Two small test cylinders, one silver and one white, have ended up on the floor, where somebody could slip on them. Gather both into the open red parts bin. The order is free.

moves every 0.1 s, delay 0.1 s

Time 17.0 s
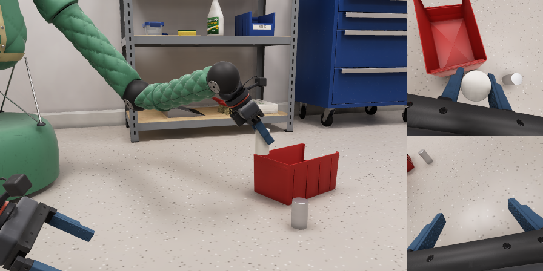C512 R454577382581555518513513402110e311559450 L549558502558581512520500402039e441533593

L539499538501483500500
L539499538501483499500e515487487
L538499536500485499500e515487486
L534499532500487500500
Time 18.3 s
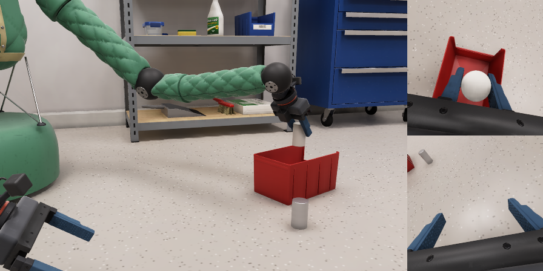C512 R454577382581555518513513402110e311559450 L580559530548581535558500419039e454522586

L515534512
L518539514
L520542515500501499500
L520541515
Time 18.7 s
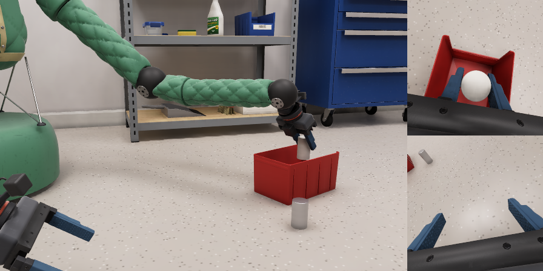C512 R454577382581555518513513402110e311559450 L586573534547581535559501419039e455521584

L515538511
L510532507
L504523504
L502514502
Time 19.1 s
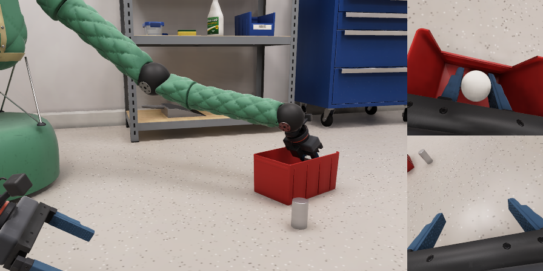C512 R454577382581555518513513402110e311559450 L593591539548581535558501419039e458517577

L500506500
L499501499500500500527
hold
hold
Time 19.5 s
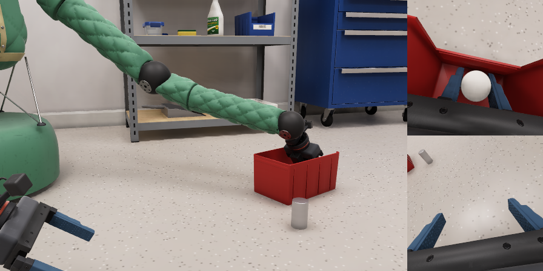C512 R454577382581555518513513402110e311559450 L594595540548581534558500419045e459516575

hold
hold
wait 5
L494483497
L489468493
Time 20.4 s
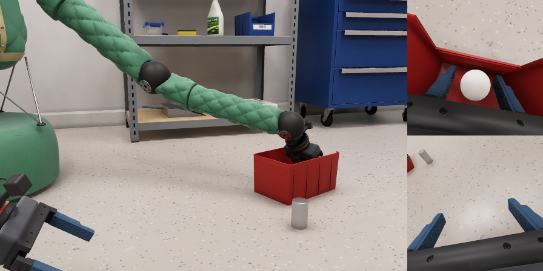C512 R454577382581555518513513402110e311559450 L594595540548581534558500419066e459516575

L485456489
L482450487
L481446484500502500500
L481449481500505500511e493508509
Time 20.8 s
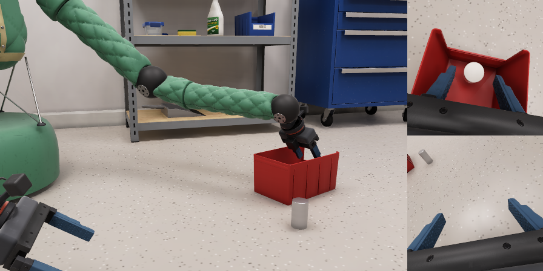C512 R454577382581555518513513402110e311559450 L587579535548581534558500418066e455521583

L479452473500509499500
L478462464501514499522
L478473455501517499500
L479482448501518499511
